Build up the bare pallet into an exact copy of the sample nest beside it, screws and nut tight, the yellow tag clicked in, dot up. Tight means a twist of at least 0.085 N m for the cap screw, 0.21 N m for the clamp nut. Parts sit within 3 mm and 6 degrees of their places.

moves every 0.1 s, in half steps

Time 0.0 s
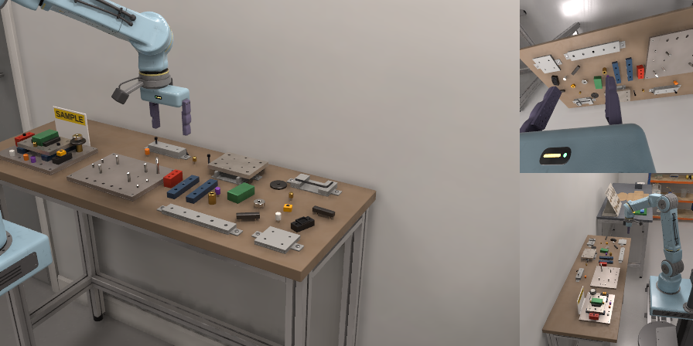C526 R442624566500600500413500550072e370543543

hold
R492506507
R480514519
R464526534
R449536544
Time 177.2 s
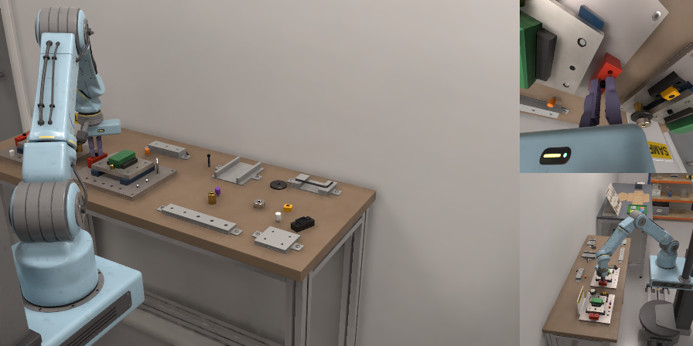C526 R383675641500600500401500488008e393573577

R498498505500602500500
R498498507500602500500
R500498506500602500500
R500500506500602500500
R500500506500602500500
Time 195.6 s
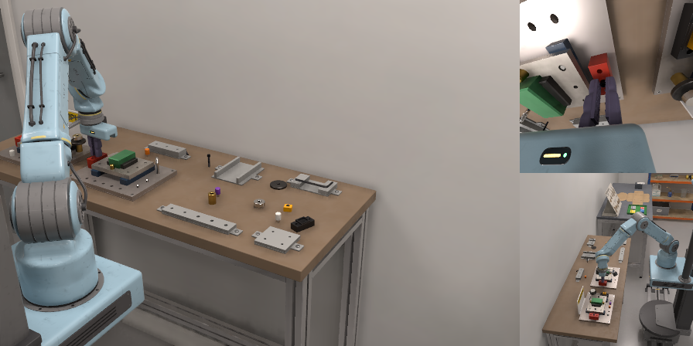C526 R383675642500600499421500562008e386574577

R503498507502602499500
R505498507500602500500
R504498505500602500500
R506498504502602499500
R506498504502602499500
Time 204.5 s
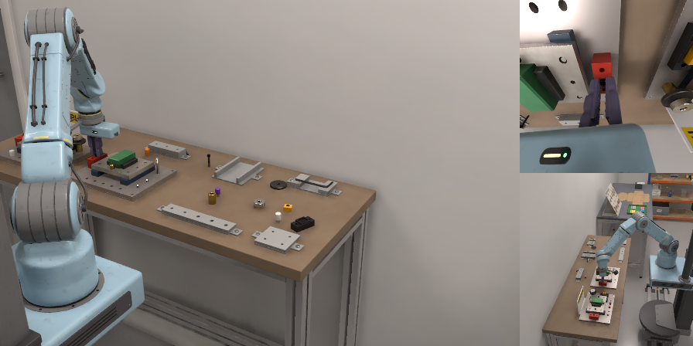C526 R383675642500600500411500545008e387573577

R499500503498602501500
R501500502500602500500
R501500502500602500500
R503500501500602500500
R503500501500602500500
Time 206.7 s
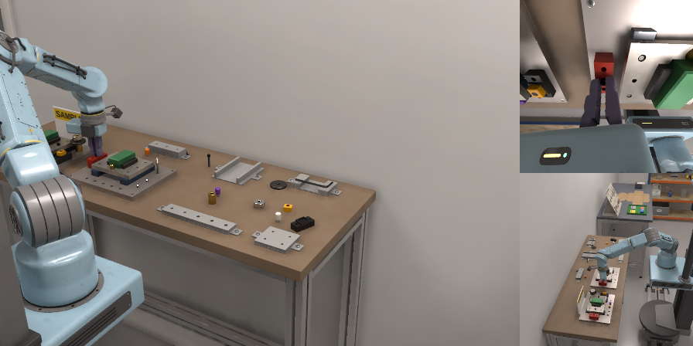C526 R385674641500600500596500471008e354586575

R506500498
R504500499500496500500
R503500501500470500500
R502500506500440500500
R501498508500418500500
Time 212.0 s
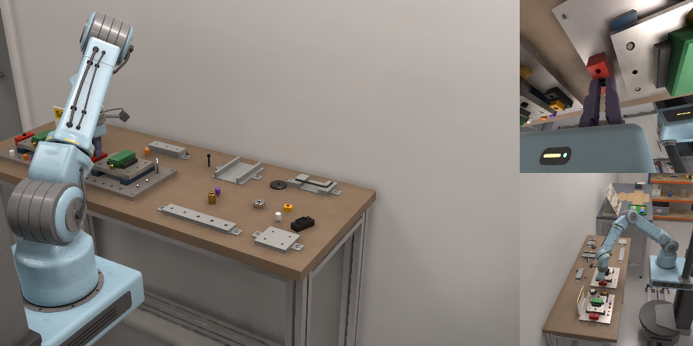C526 R385675640500600500578500437008e415578580

R497500497500582500500
R497500497500596500500
R495500498500602500500
R496500500500602500500
R496500500499602498500
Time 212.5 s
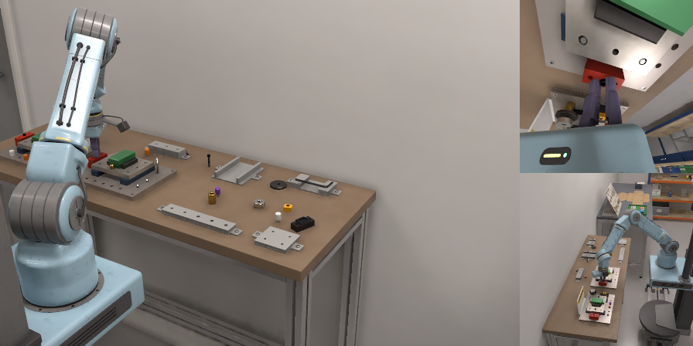C526 R384675640500600500492500400008e408575579

R496500501499604498500
R494500502500604500500
R497500503500604500500
R497500503500604500500
R497500503500604500500
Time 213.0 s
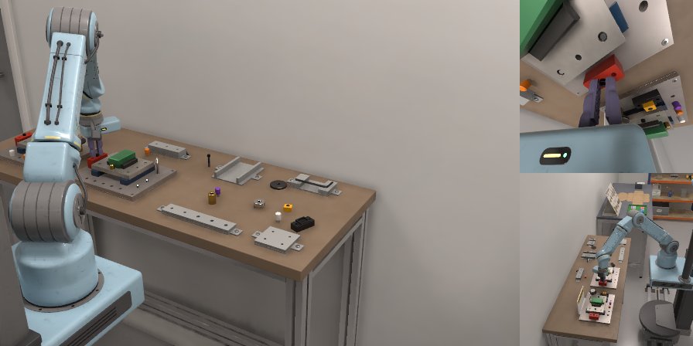C526 R383675641500600500418500443008e398574578

R497500503500604500500
R497500503498604501500
R497500503498604501500
R497500503500604500500
R499500503500604500500
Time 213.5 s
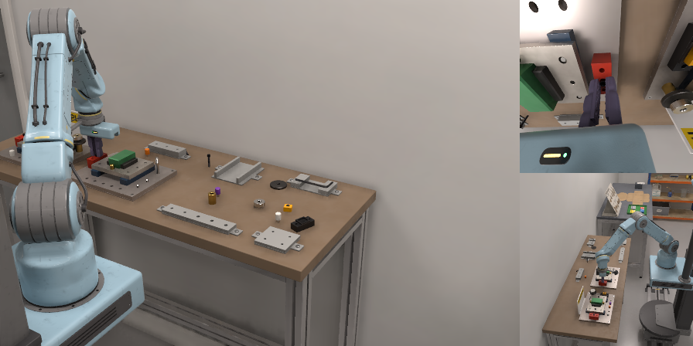C526 R383675642500600500410500545008e388574577

R500500504500602500500
R501500504500604500500
R501500504500604500500
R501500502501602502500
R501500502501602502500
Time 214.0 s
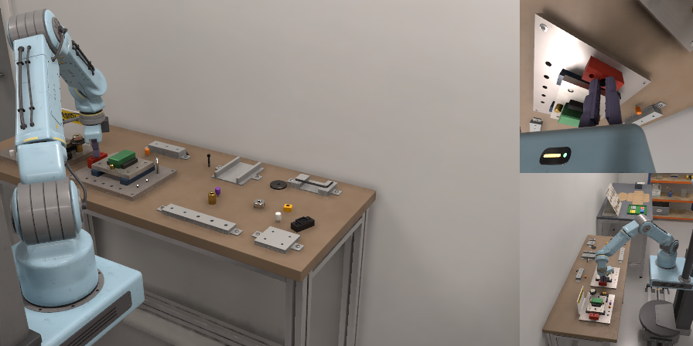C526 R383675642500600500486500599008e379575577

R503500501500602500500
R504500500500604500500
R504500500500604500500e454516499
R504502499500604500500
R504502499502604499500
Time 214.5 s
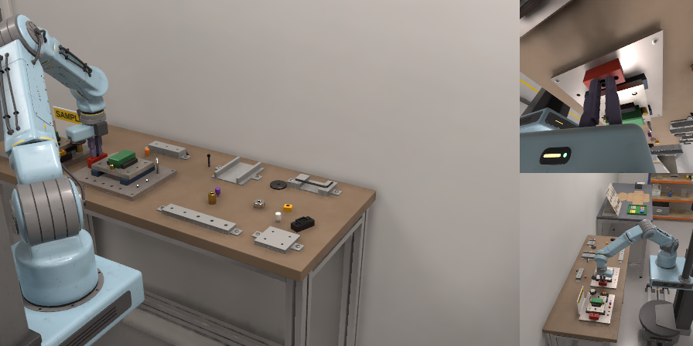C526 R384675642500600500575500567008e367579576

R505502496502604499500
R502502495500602500500
R500502496500600500500
R499502496500590500500
R499502496500574500500
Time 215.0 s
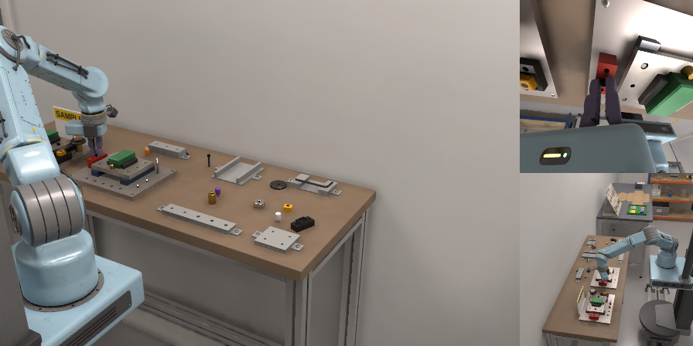C526 R385674641500600500599500483007e356585575

R499502498500542500500
hold
hold
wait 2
R500502500500502500514
R502502499500502500506
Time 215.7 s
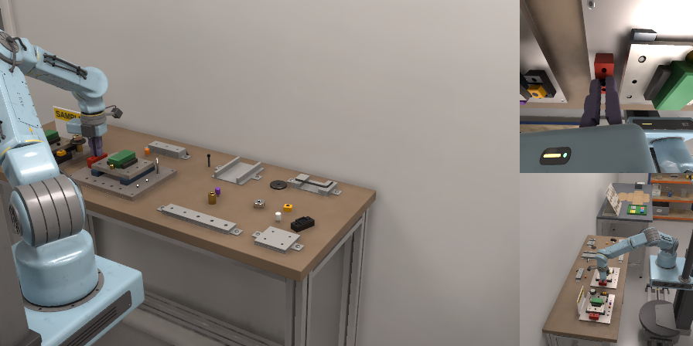C526 R385674641500600501596500471008e354586575

R504502499
R504502499499494498500
R504502500499470498500
R501500504500440500500
R502498506500418500500
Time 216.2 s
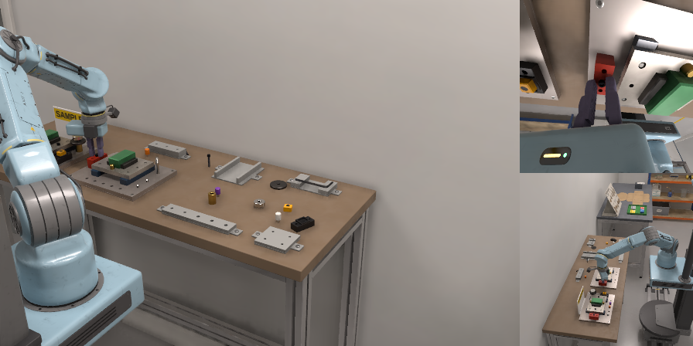C526 R385675641500600500600500493014e357584575

R500500506500402500500
R498500507500398500500
R496498506500398500500
R493498505498398501500
R495500504498398501500
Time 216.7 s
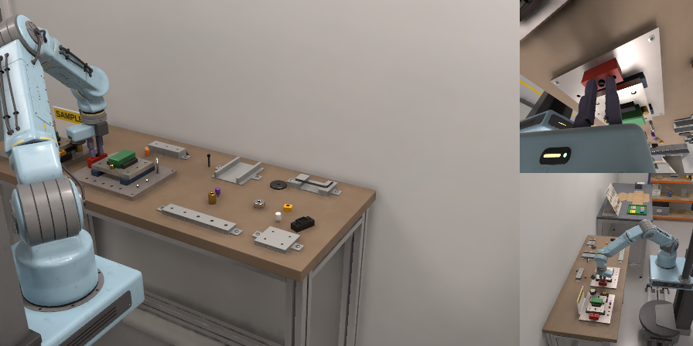C526 R384675643500600500564500577014e368579576

R495500504500398500500
R494500502500398500500
R494500500500398500500
R495498498500400500500
R493498498500398500500
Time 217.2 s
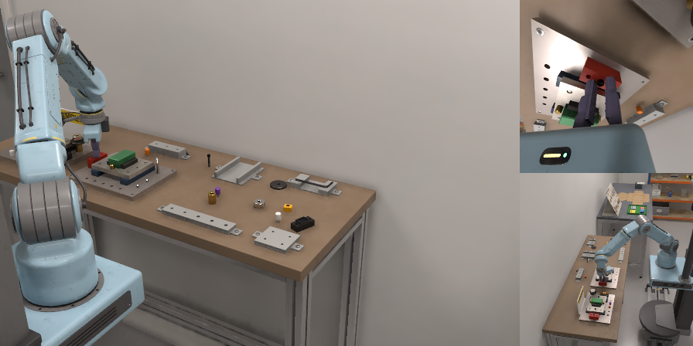C526 R383674643500600500472500596014e379575577

R495500498500398500500
R496500495500398500500
R495500493500398500500
R496500495500398500500
R498500494500398500500
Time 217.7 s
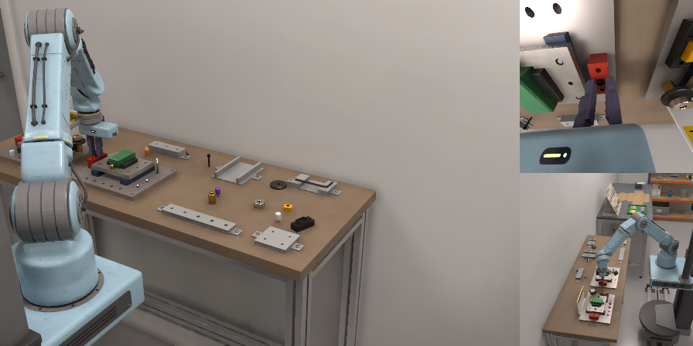C526 R382674642500600500405500531014e388574578

R499500492500396500500
R501500491500398500500
R502500495500398500500
R502500495500398500500
R504502494500398500500
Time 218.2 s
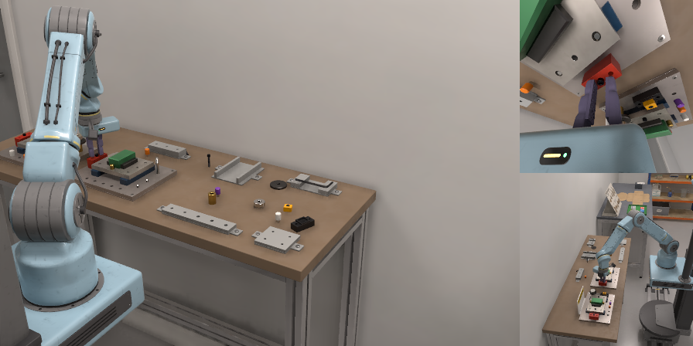C526 R382674640500600500421500439014e398573578

R507502495500398500500
R507500497500398500500
R506500498500396500500
R506500500500398500500
R507500502500398500500
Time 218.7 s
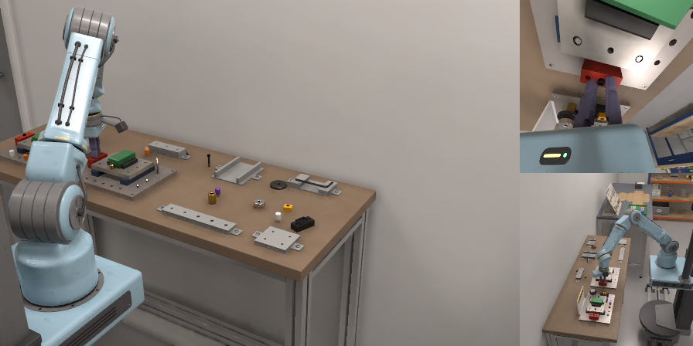C526 R383675639501600500506500400014e408575579

R507500502500396500500
R507500502501400502500
R506500504501410502500
R504500505500428500500
R501500502500458500500
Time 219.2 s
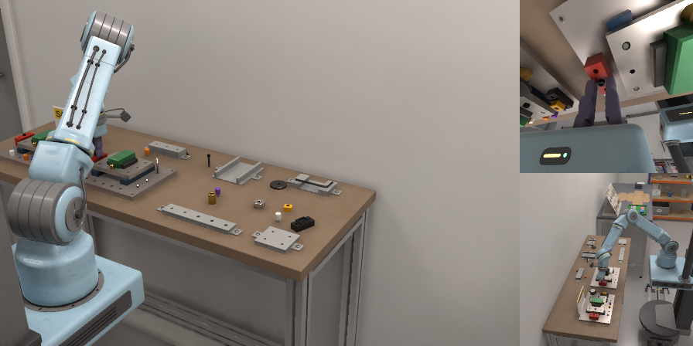C526 R385674640500600501576500435014e416578580

hold
hold
hold
hold
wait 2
R497502503
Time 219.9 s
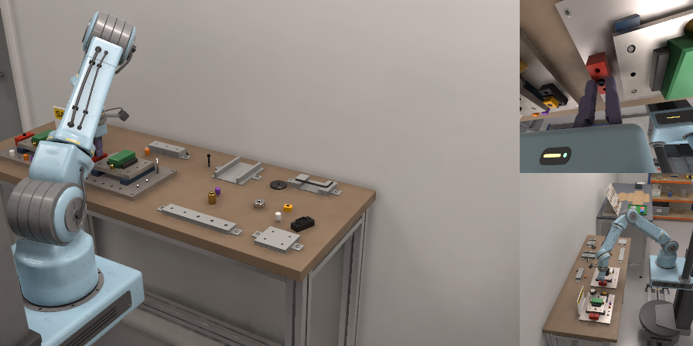C526 R385674640500600501583501445014e417578580

R495502504500500500486
hold
hold
hold
hold
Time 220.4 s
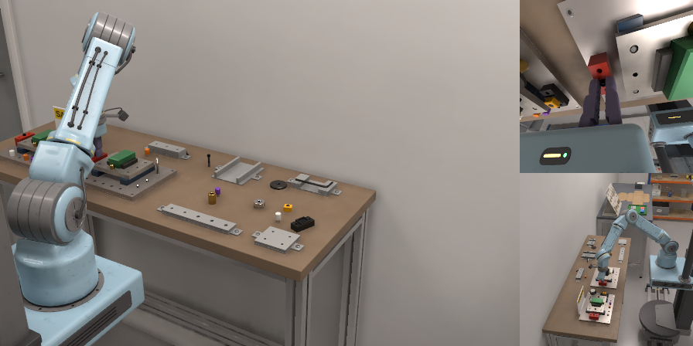C526 R385675641500600501583500445008e417578580

hold
hold
hold
R500500500500504500500
R499500498500530500500
R497500499500560500500
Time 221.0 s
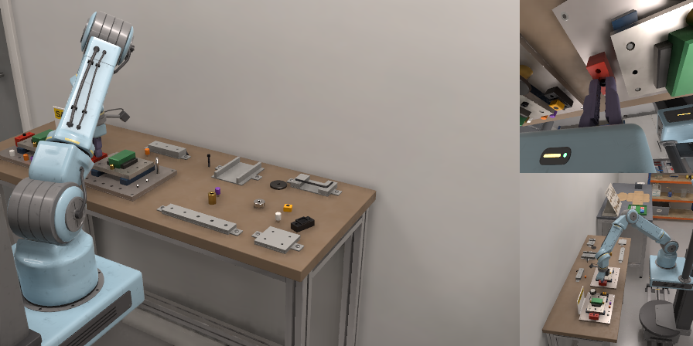C526 R385675640500600501574500433008e416578580

R497500499500582500500
R496500500500596500500
R495500498500602500500
R494500500500604500500
R494500502500604500500
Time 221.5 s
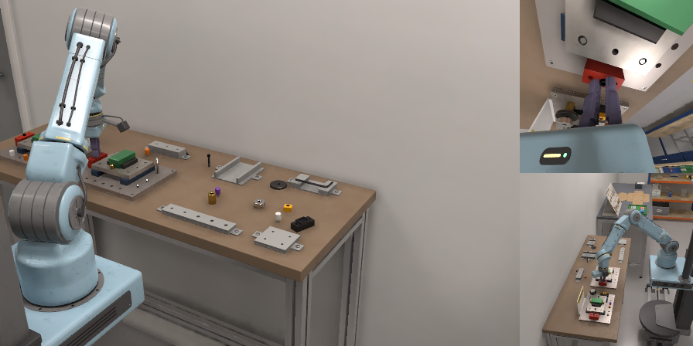C526 R383675640500600500491500400008e408575579

R497500503499604498500
R497500503499602498500
R497500503500604500500
R497500503500602500500
R497500503500604500500
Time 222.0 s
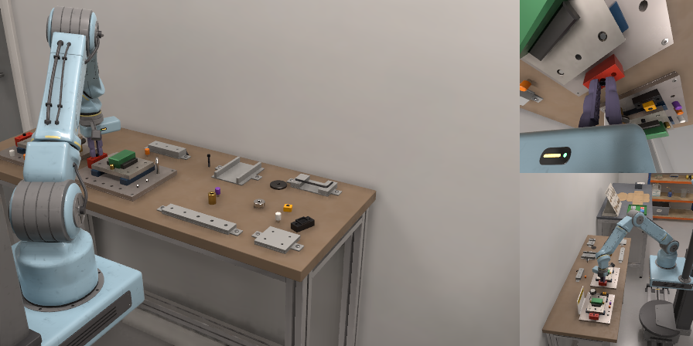C526 R383675641500600500413500450008e398574578

R498500505500604500500
R498500505500606500500
R500500504500602500500
R499500503500602500500
R499500503498604501500
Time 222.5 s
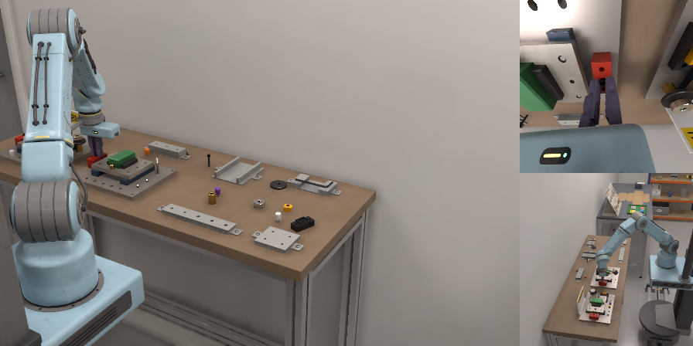C526 R383675642500600500410500545008e388574577

R499500503498604501500
R499500503500604500500
R501500502500602500500
R501500504501602502500
R501500504501602502500
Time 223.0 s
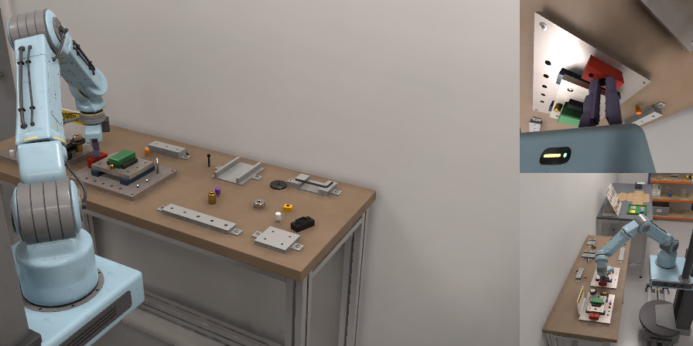C526 R384675642500600499487501599008e379575577

R501500502502604499500
R503500501502604499500
R503500501500604500500
R504500500501602502500
R504500499502602499500
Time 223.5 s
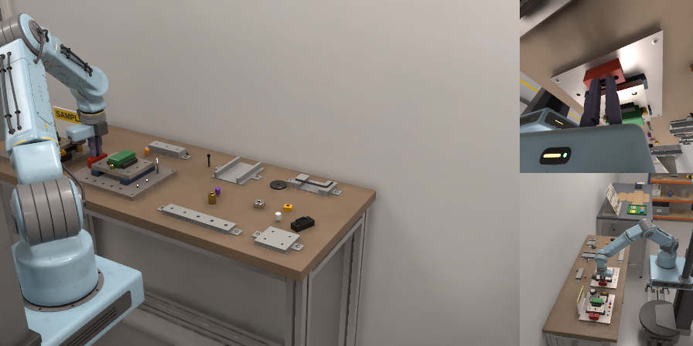C526 R384674642499600500574500567008e368578576

R504502499500604500500
R503502497500604500500
R502502495500602500500
R500502494500590500500
R500502496500572500500e462526498
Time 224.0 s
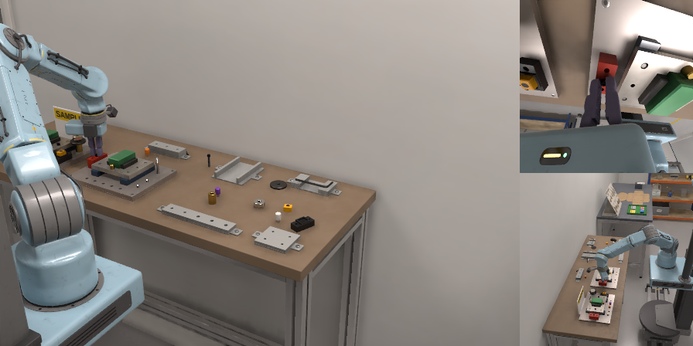C526 R385674641500600500599500483007e357584575

R499502498500542500500
hold
R500502500500504500500
hold
hold
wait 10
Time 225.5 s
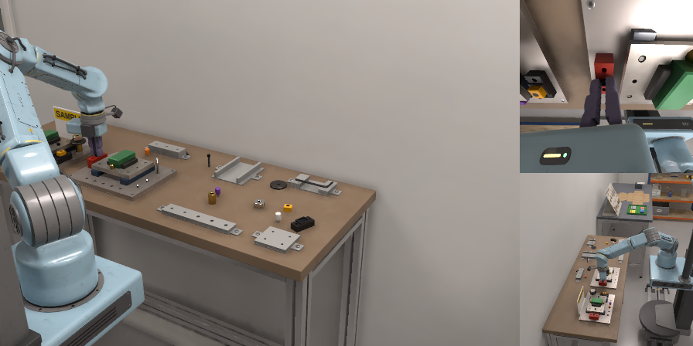C526 R385674641500600501596500471007e354586575

R500502500500500500514
R502500499500500500506
hold
R504500499
hold
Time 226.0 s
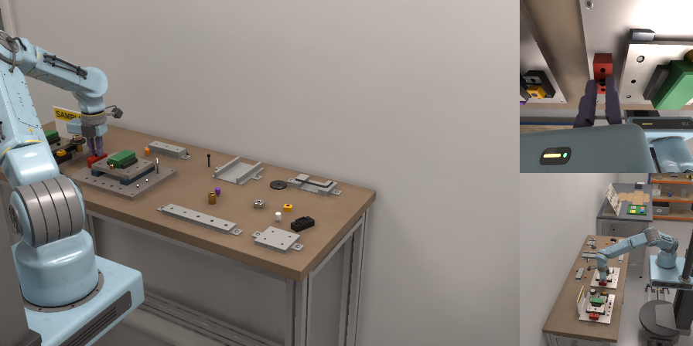C526 R385674641500600501596500471013e354586575

hold
R500492500
R500482500
R500468500
R498458501
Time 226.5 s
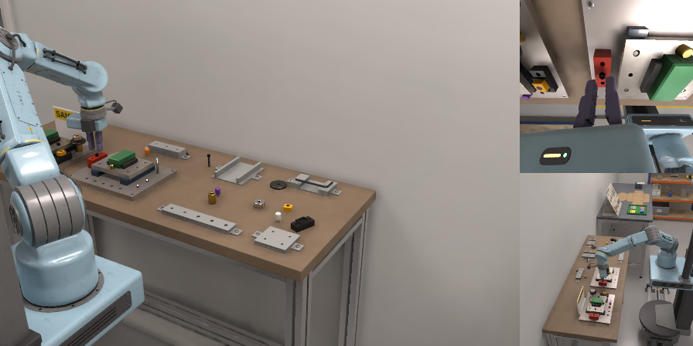C526 R385669641500600501596500471013e355584574

R499454498
R499456498
R500472500
hold
hold
hold
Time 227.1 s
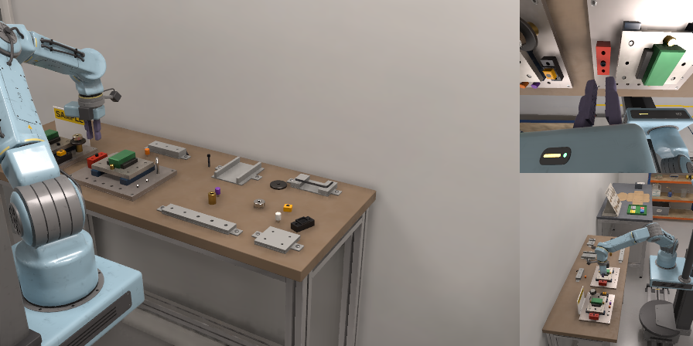C526 R385662641500600501596500471013e356580571

R508498503500484500500
R518496508500466500500
R531496513500446500500
R539496517500430500500
R542496518500424500500
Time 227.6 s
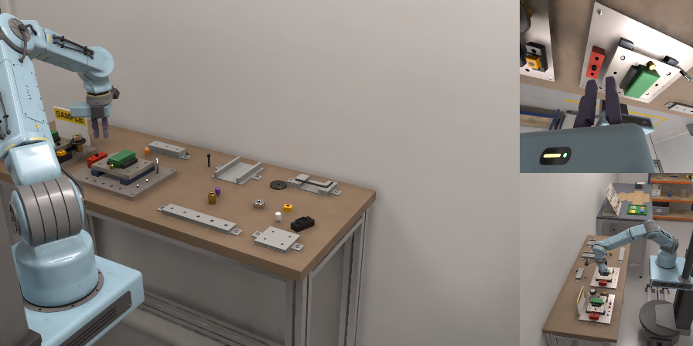C526 R390661643500600501600500502013e364578573

R540496514500424500500
R540498510500424500500
R543500505500424500500
R546500501500424500500
R545502499500424500500
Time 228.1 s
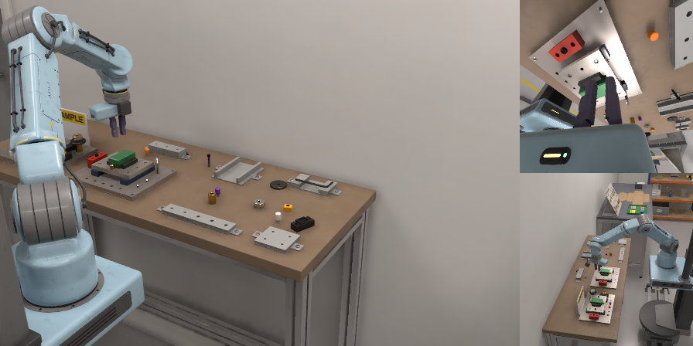C526 R403661645500600501569500573013e379574576

R547502499500424500500
R545504499500424500500
R545504499499424498500
R547502499499424498500
R547502499500424500500
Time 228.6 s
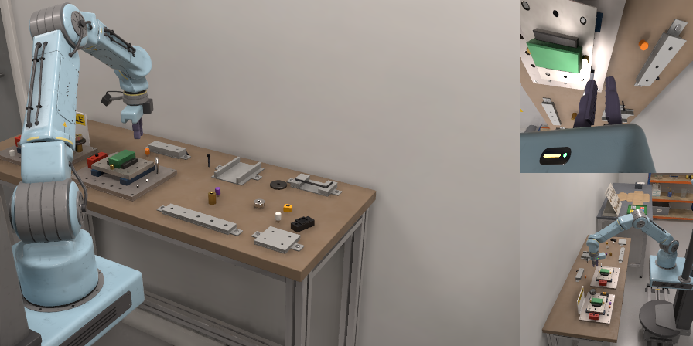C526 R415662645500600500503500600013e393572577

R545502499498424501500
R545504499500424500500
R545504499500424500500
R545502499500424500500
R545500499500424500504
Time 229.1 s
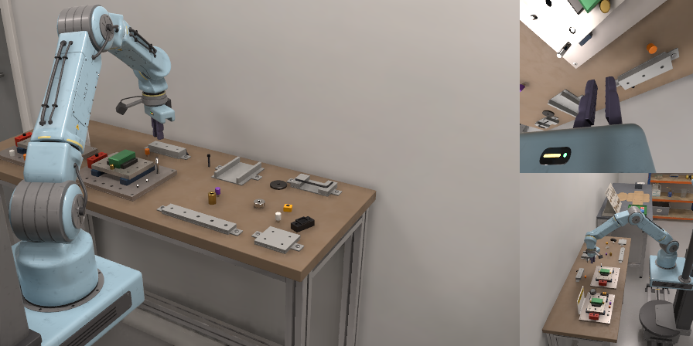C526 R428662645500600500436500577013e407572577

R544502498500424500500
R544504498500424500500
R545504499500424500500
R546502497500424500500
R548502496502424499500
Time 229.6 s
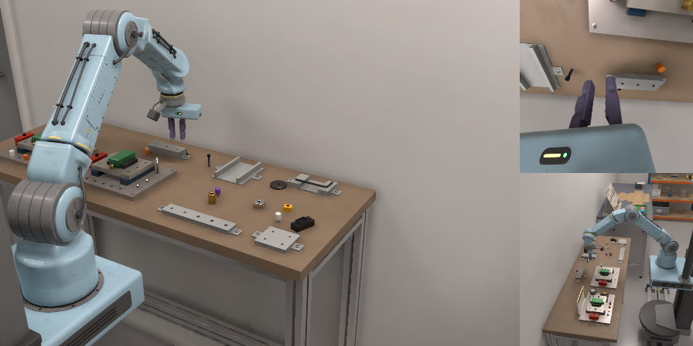C526 R439663645500600499402500522017e420574575

R546504497502424499500
R545504499500422500500
R545504499500424500500
R545504499500424500500
R542504498500424500500
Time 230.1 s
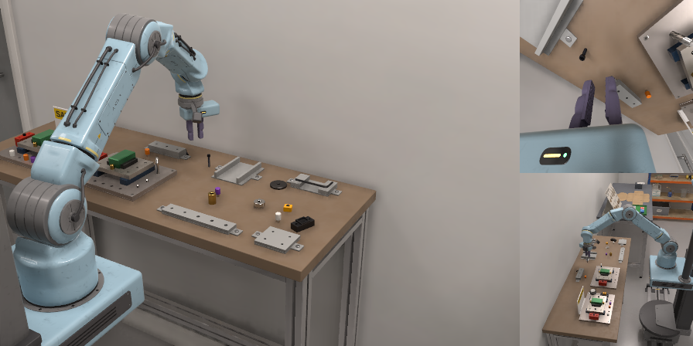C526 R452664644500600500416500446017e433578574

R536508499500434500500
R531512496500446500500
R523518497500464500500
R514524499500484500500
R509528496502492499500
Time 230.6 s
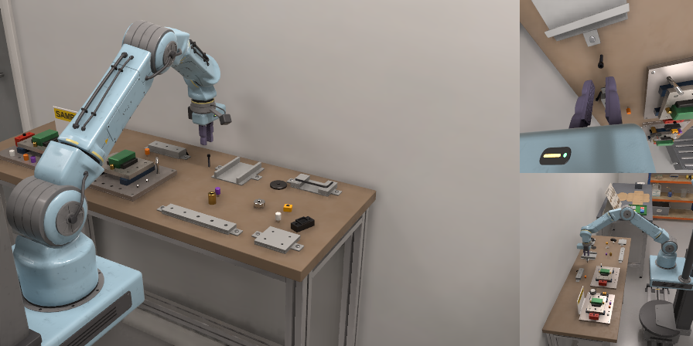C526 R460668644500600500446500416017e440582573

R509530496500494500500
R507524497500494500500
R504518499500496500500
hold
hold
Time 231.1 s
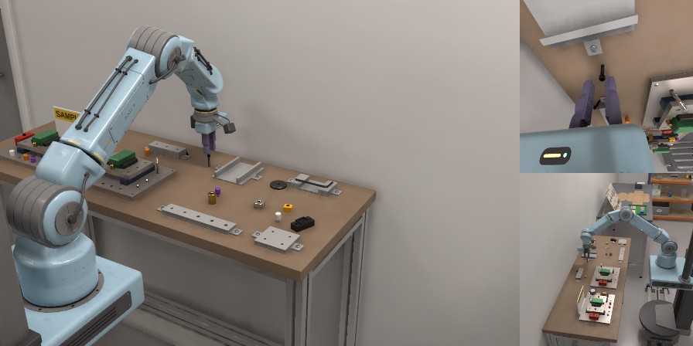C526 R461674643500600500450500413017e442584574

hold
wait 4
R501504502
R500506504
R497510503
R496512501
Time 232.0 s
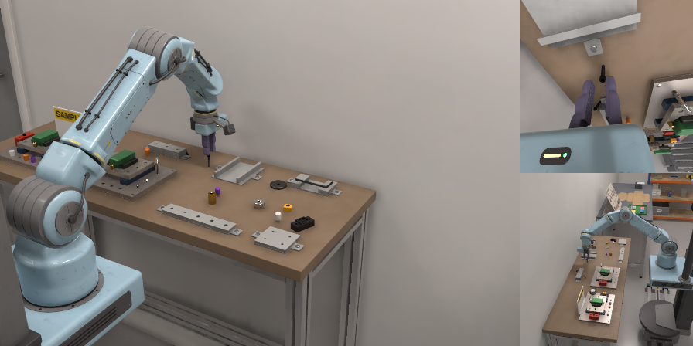C526 R461675644500600500450500413017e442585575

R498512501
R501512502
R500510500
R500508500
hold
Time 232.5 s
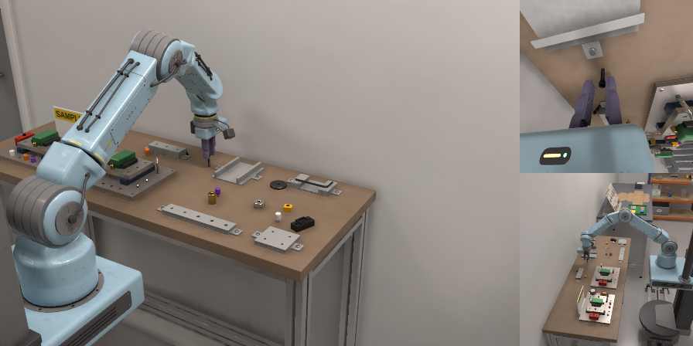C526 R461678644500600500450500413017e442586576

R503502501
R501500502500500500482
hold
hold
hold
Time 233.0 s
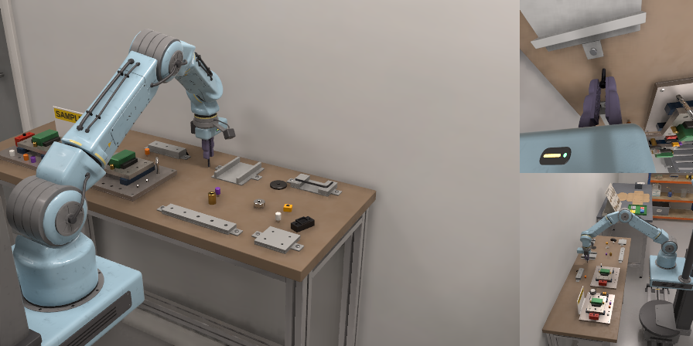C526 R461678644500600500450500413008e442586576

hold
hold
hold
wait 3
R500492500
R500484500
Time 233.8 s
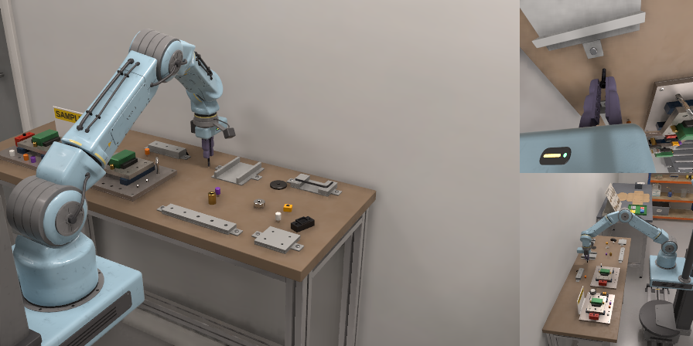C526 R461677644500600500450500413008e442586576

R497472499
R496466500500498500500
R489458500500492500500
R481452501500484500500
R471448498500480500500
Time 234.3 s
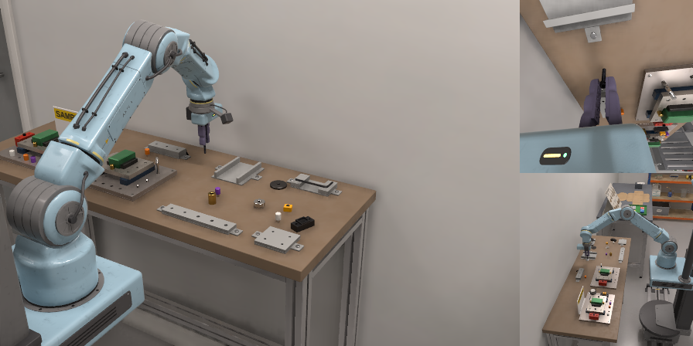C526 R459667644501600500456500410008e440581573

R462450498500476500500
R454462499500468500500
R445478498498460501500
R435490498498452501500
R426496497500450500500
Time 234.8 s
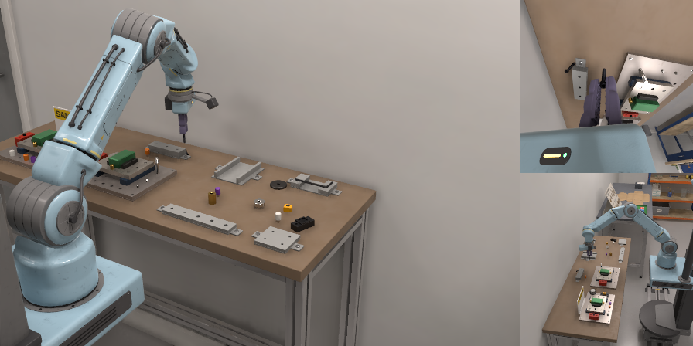C526 R443659643501600500493500400008e435574570

R423498496500448500500
R423500496501448502500
R425500495501450502500
R422498494500450500500
R421498497500448500500
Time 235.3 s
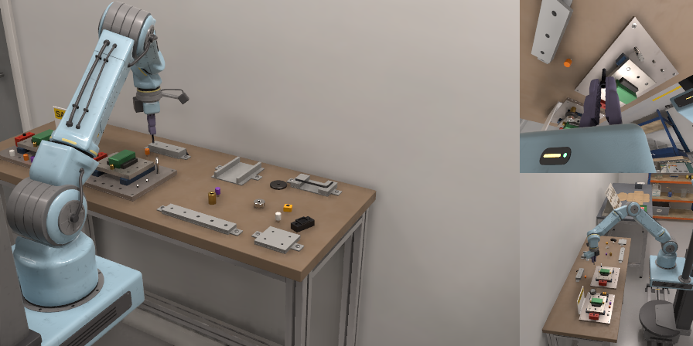C526 R422658642500600500541500409008e429571569

R424500498500448500500
R423500496500450500500
R422500494500450500500
R427502495498450501500
R433504494498452501500
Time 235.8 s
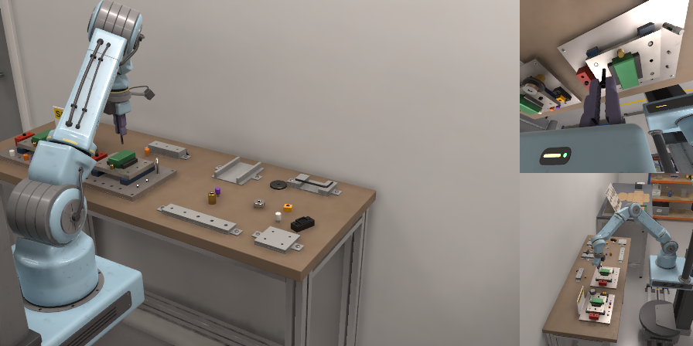C526 R401659641500600500579500438008e423570571

R450512488501468502500
R468518478501486502500
R480520476
R486522480500500500500
R493522488
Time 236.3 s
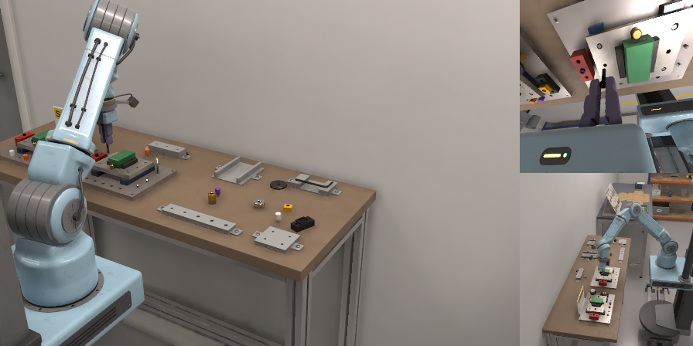C526 R394664636500600500585500447008e421570571

R500520494
R501516497
R500510500
hold
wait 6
R500502500
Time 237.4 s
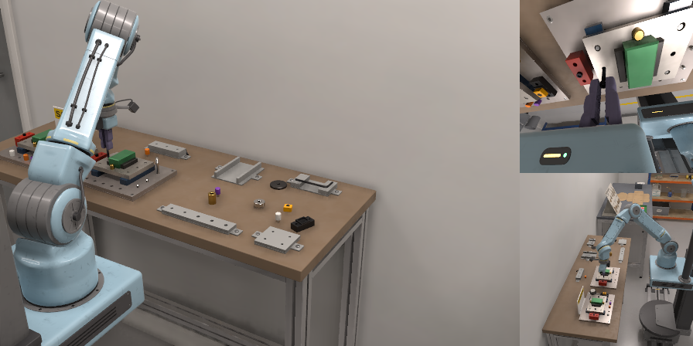C526 R394667635500600500585500447008e421571572

hold
R500506500
R498508501
R498508501
R500506500
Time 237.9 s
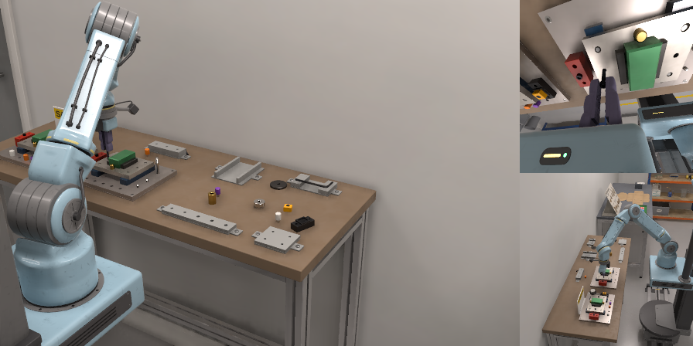C526 R394668635500600500585500447008e421572573

R500506500
R500506500
hold
hold
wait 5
R500502500
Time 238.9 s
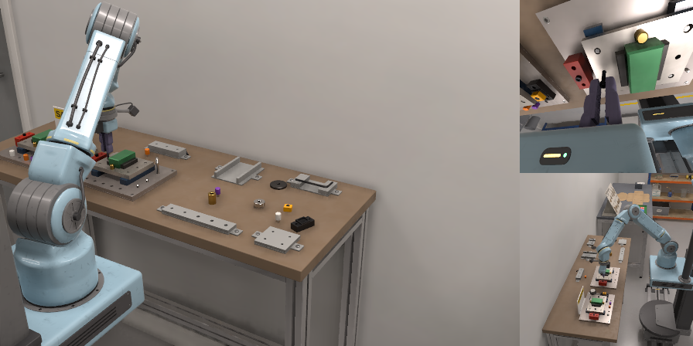C526 R394669635500600500585500447008e421572573

R500506500
R499510498
R499514498
R499514498
R500514500
